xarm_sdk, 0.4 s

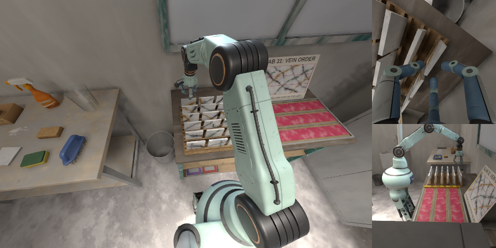R 614 124 152, 0 0 -100, 100 2 0, 38, tips 0 -31 146, 22 13 146, -22 13 146. Base. Head -6 57. Camera 37 203 710, 54 -5 -84, -10 -100 0
arm.set_servo_cartesian([613.9, 124.3, 151.7, 179.9, 0.1, 91.0])
arm.set_gripper_position(230)
arm.move_thumb(0.0, -30.6, 146.1)
arm.move_index(22.0, 12.9, 145.8)
arm.move_middle(-22.2, 12.8, 145.8)
base.move(0.0, 0.0, 0.0)
head.move(-5.7, 57.4)

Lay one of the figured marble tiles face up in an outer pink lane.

arm.set_servo_cartesian([615.5, 126.1, 131.0, 180.1, 0.0, 90.8])
arm.set_gripper_position(248)
arm.move_thumb(0.0, -29.2, 146.8)
arm.move_index(24.6, 14.5, 146.5)
arm.move_middle(-24.7, 14.6, 146.5)
base.move(-0.1, 0.0, 0.0)
head.move(-5.5, 57.4)
